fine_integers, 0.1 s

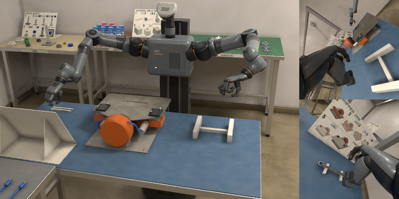R 609 -560 125, 21 -15 -97, 96 -14 23, 24, tips 17 18 108, 26 74 109, 6 44 75, -13 40 66. L 518 414 233, 35 -15 -92, -25 94 -24, 16, tips 17 -23 108, 26 -69 109, 6 -44 75, -13 -40 67. Base. Camera 2228 515 990, -87 -27 -41, -28 96 -3
60857,-55991,12519,22008,18726,872,2386,1746,1844,10804,2645,7391,10891,560,4369,7487,-1312,4035,6646,51790,41358,23308,-4210,27600,-2860,1614,1745,-2348,10755,2595,-6868,10886,560,-4356,7482,-1310,-4015,6652,0,0,0

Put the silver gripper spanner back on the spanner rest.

59434,-55041,14837,21515,18262,1348,2396,1750,1766,10775,2646,7459,10931,560,4407,7522,-1318,4034,6656,51809,41378,23314,-4213,27592,-2850,1603,1735,-2386,10791,2601,-6872,10882,560,-4358,7493,-1329,-3999,6613,6,0,4
